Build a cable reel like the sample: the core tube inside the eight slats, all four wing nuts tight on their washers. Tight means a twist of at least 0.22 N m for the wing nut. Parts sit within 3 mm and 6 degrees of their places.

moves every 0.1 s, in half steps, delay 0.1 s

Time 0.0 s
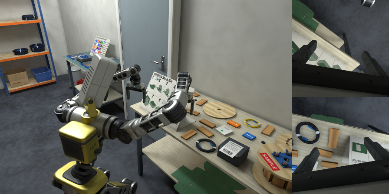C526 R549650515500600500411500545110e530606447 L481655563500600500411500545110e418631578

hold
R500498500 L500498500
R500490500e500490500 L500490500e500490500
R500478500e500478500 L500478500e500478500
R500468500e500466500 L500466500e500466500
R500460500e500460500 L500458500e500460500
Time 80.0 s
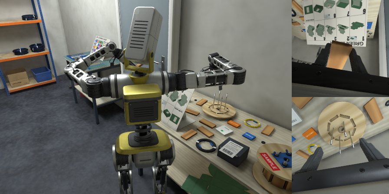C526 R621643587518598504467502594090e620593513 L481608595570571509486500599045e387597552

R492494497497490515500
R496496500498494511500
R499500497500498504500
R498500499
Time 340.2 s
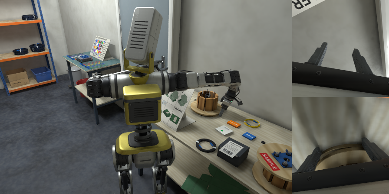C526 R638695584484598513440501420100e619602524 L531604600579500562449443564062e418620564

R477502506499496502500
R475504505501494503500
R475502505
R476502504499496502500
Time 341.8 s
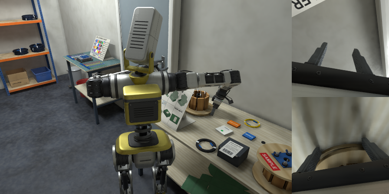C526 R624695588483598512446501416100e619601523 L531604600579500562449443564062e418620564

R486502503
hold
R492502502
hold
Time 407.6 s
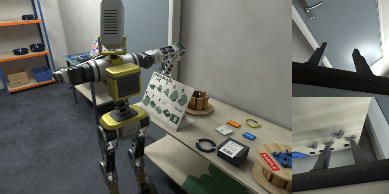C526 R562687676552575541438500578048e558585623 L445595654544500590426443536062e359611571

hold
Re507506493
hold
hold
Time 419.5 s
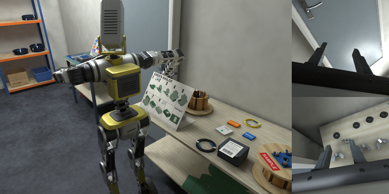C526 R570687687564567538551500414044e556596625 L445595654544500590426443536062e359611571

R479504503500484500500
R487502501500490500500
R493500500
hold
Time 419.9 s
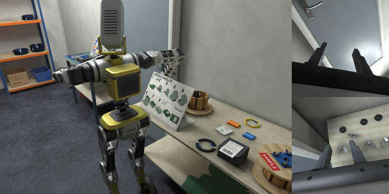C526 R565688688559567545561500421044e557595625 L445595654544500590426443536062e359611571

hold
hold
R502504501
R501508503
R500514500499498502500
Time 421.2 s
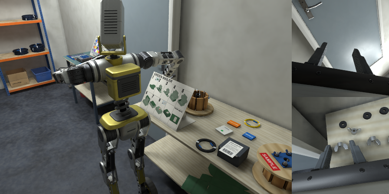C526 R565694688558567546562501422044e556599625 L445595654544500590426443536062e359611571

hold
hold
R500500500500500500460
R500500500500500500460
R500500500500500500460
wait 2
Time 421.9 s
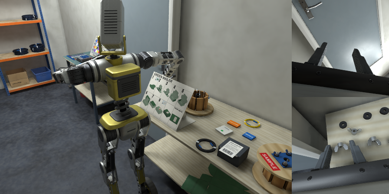C526 R565694689558567546562501422035e556599625 L445595654544500590426443536062e359611571

R500500500500500500490
R500500500500500500490
R500500500500500500490
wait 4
R500498500
R500494500
R500488500
R500486500
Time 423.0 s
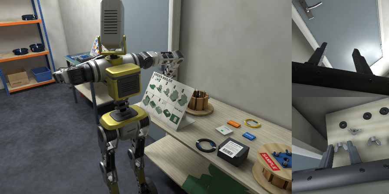C526 R565693689558567546562501422033e556599625 L445595654544500590426443536062e359611571

R500488500
R500494500
R500496500
hold
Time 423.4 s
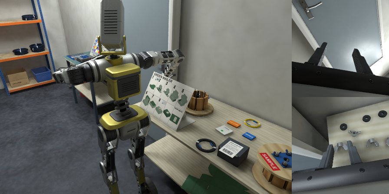C526 R565691689558567546562501422033e556597625 L445595654544500590426443536062e359611571

hold
hold
R502492501
R502482501
R503472499502502501500
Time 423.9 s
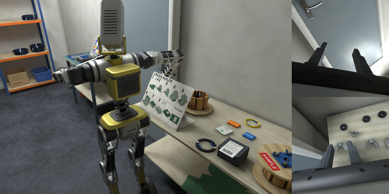C526 R565690689558567546562501422033e556596625 L445595654544500590426443536062e359611571

R502466497505506503500
R506468494507512507500
R509476494512518510500
R511486490517522514500
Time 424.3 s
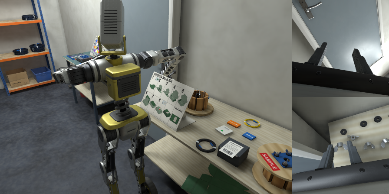C526 R566684688558567546558505419033e558591624 L445595654544500590426443536062e359611571

R515496488519526515500
R513502487518528516500
R515502488520528517500
R514500485520528517500
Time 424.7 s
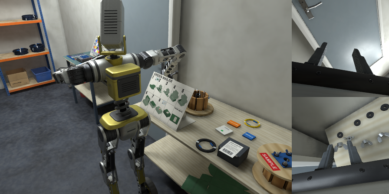C526 R569682686559568544541522411033e558588623 L445595654544500590426443536062e359611571

R514500485521528516500
R513500487519528515500
R513500487519528515500
R515500488521528516500
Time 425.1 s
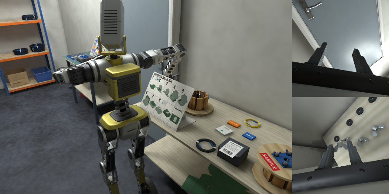C526 R572682683560568542519539410033e559586622 L445595654544500590426443536062e359611571

R514502490521528516500
R515502488519528515500
R513500487519528515500
R513500487521528516500
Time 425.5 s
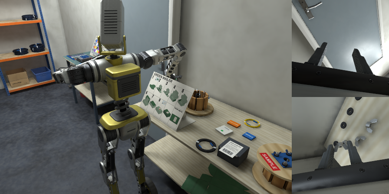C526 R575683680561569539495553415033e559585622 L445595654544500590426443536062e359611571

R512500489521528516500
R515500488522528514500
R515502488520528513500
R512502489520528513500
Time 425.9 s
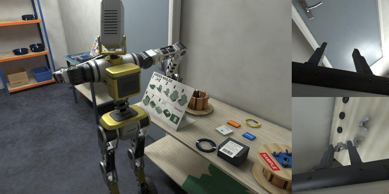C526 R578683677561570538471564428033e559583621 L445595654544500590426443536062e359611571

R512500489520528513500
R513500487522528514500
R513502487522528514500
R513502487520528513500
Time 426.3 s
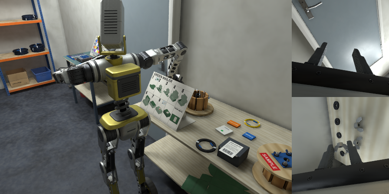C526 R581683675562570536451570447033e559582621 L445595654544500590426443536062e359611571

R515500488520530513500
R515500488520530513500
R515500488520528513500e505500492
R514500490522528514500
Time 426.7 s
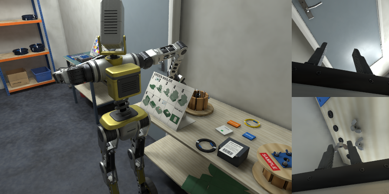C526 R584683672562571533435570471033e560581620 L445595654544500590426443536062e359611571

R512500489523528512500
R514500485521530511500
R513502487521528511500
R512502489520528513500
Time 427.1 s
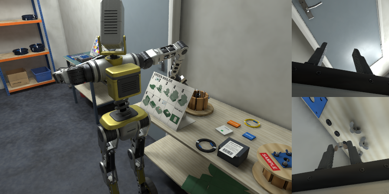C526 R586683670563571531425567497033e561581618 L445595654544500590426443536062e359611571

R512502489520530513500
R515500488521530511500
R515500488522528510500
R514500490521528511500
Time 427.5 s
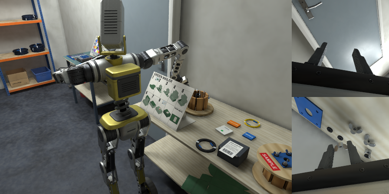C526 R589683667563572529422558524033e561580618 L445595654544500590426443536062e359611571

R513500487521530511500
R513500487521530511500
R513502487520530510500
R515502488521530509500
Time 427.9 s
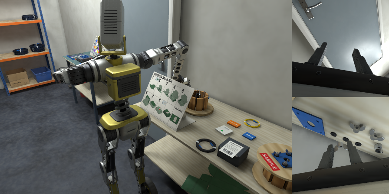C526 R592683665563573527426546549033e561579617 L445595654544500590426443536062e359611571

R515500488522528510500
R512500489522528510500
R513500487522530510500
R513500487522530510500
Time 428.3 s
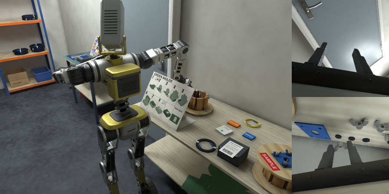C526 R595684662563573525436531570033e562579616 L445595654544500590426443536062e359611571

R513500487521530509500
R512502489521530509500
R514504490521528509500
R514508490518526509500
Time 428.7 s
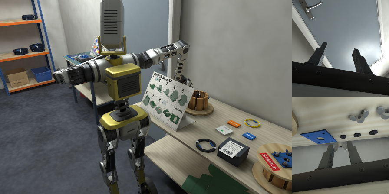C526 R598684659564574522453514587033e562579615 L445595654544500590426443536062e359611571

R512514489516522508500
R505522492511516505500
R502524497508508503500
R501520498504504500500
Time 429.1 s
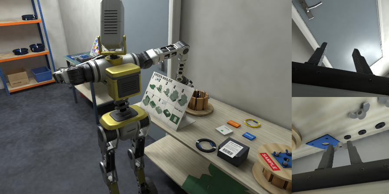C526 R600687657563574521467501594033e562580616 L445595654544500590426443536062e359611571

R500516500
hold
hold
hold
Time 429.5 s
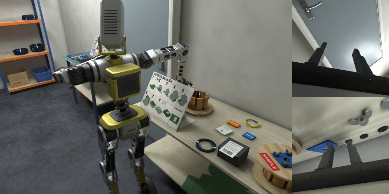C526 R600690657564574521469499595033e562583617 L445595654544500590426443536062e359611571

R501504498
R501508498499500502500
R499512497
R499512497
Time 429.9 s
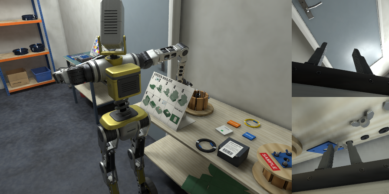C526 R601691657563575521469500595033e562584617 L445595654544500590426443536062e359611571

R499512497
R499510497
R500506500498500499500
R500502500
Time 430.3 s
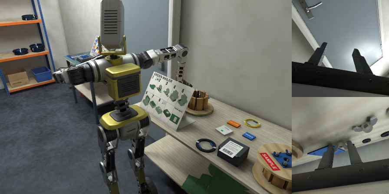C526 R600694656563575521469500595033e561585618 L445595654544500590426443536062e359611571

hold
hold
R500500500500500500514
R500500500500500500509
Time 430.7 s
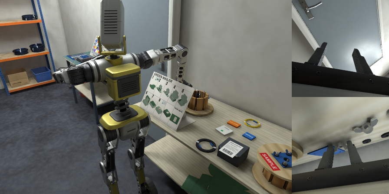C526 R600694656563575520469500595033e561586619 L445595654544500590426443536062e359611571

hold
hold
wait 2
R500496500
R500492500
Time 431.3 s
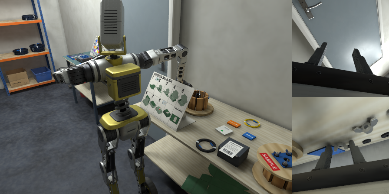C526 R600694656563575520469500595042e561586619 L445595654544500590426443536062e359611571

R499484502
R499478502
R495476504500496500500
R491478506500492500500
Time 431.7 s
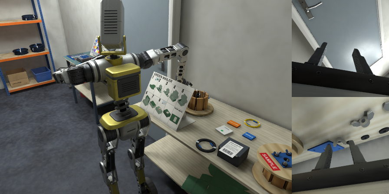C526 R600690656563575521469500595042e562583617 L445595654544500590426443536062e359611571

R485484509500486500500
R477492509500480500503
R472496513502474501500
R471498515502472501496
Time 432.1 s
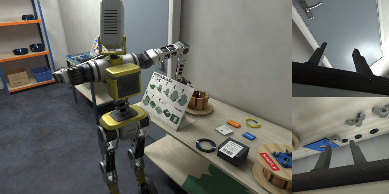C526 R596687658560575528457500590045e562580615 L445595654544500590426443536062e359611571

R469502515500472500500
R470504514500472500495
R470504514500472500500
R469502511500472500500
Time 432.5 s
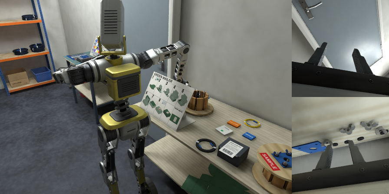C526 R590687662553575540439500579040e563579614 L445595654544500590426443536062e359611571

R470502509500476500500
R476502508500480500500
R484502506500484500500
R491500506502490501500
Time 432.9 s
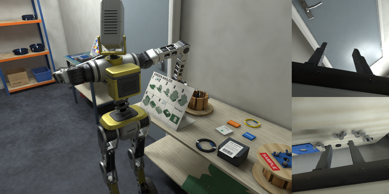C526 R584688664545575549427500568040e563579614 L445595654544500590426443536062e359611571

hold
R497500501500498500500
R500500500
hold
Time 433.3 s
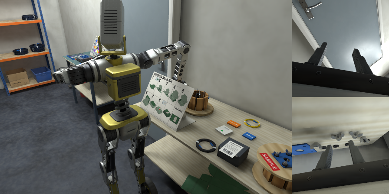C526 R583688664543574551424500565040e563579614 L445595654544500590426443536062e359611571

hold
R500504500
R500508500
R501514498
R501518498
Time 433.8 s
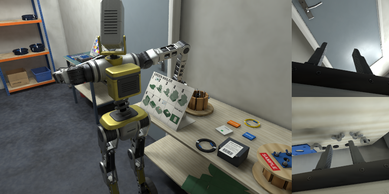C526 R583689664543574551424500565040e563579614 L445595654544500590426443536062e359611571

R499520497
R499518497
R501514498
R500510500
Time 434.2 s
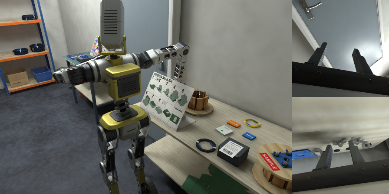C526 R583693664543575551424500565040e562582616 L445595654544500590426443536062e359611571

R500506500
hold
hold
R500500500
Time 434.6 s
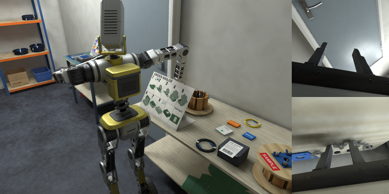C526 R583694664543574551424500565040e562584617 L445595654544500590426443536062e359611571

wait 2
R500500500499502497460
hold
R500500500500500500500
R500500500
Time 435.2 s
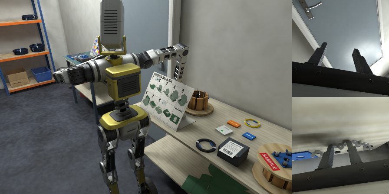C526 R583694664545574550425501566033e562584617 L445595654544500590426443536062e359611571

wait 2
R500498500
R500494500
R500490500
R498488499
